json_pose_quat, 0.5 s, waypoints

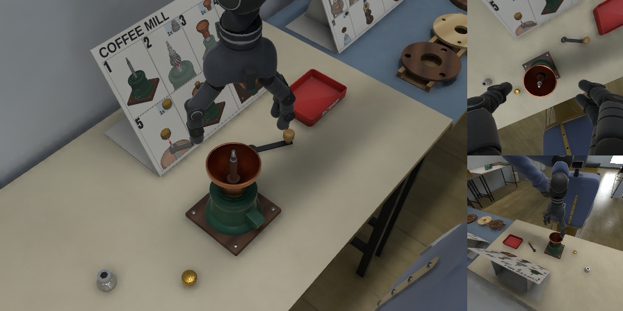R 508 11 253, 0 -1 -100, -46 -89 0, 125, tips 0 -75 177, 15 73 178, -15 73 178. Camera 103 434 873, 45 -45 -77, -71 -70 0
{"arm": {"position": [0.508, 0.011, 0.253], "rotation": [0.003, 0.972, -0.236, 0.003], "gripper": 0.125, "thumb": [0.000, -0.075, 0.177], "index": [0.015, 0.073, 0.178], "middle": [-0.015, 0.073, 0.178]}}

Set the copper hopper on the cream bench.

{"arm": {"position": [0.504, 0.029, 0.227], "rotation": [-0.001, 0.967, -0.256, -0.001], "gripper": 0.126}}
